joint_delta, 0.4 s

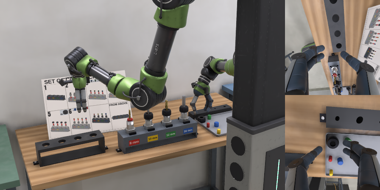R joints 14 20 58 39 -90 70, 555 -271 887, 0 0 -100, 1 -100 0, 53, tips 0 -35 145, 12 35 147, -12 35 147. L joints 23 12 98 28 -81 137, 559 368 1057, -1 0 -100, 92 -39 0, 41, tips 0 29 145, 12 -28 147, -12 -29 147. Torso joints 821. Base. Camera -957 954 1690, 81 -47 -35, -51 -86 -3

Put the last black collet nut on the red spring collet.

R497520421496545464493t500502500i500498500m500498500 L500500499500500500501t500500500i500500500m500499500 B500500500
